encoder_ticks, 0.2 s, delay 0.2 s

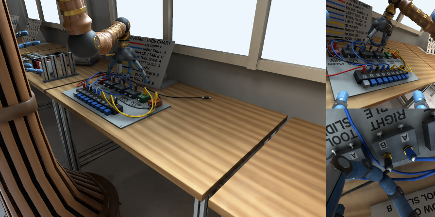R joints 11 5 -47 94 4 -98 11, 490 21 89, 0 0 -100, 90 44 0, 0, tips 0 -9 165, 121 0 174, 0 9 166, -121 0 174. L joints 13 -56 33 98 126 -90 34, 123 298 244, 84 -55 2, -19 -26 95, 195, tips 0 110 179, 110 0 179, 0 -109 179, -109 0 179. Torso joints 623. Camera -220 -1006 505, 63 64 -44, 72 -70 0
2171,2110,1513,3117,2092,937,2169,0,0,-9,165,121,0,174,0,9,166,-121,0,174,2196,1414,2423,3161,3480,1027,2429,195,0,110,179,110,0,179,0,-109,179,-109,0,179,623

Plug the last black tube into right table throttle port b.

2171,2111,1514,3113,2093,941,2169,0,0,-2,160,121,0,175,1,-1,159,-121,0,174,2196,1414,2423,3161,3480,1027,2429,195,0,110,179,110,0,179,0,-110,179,-110,0,179,622
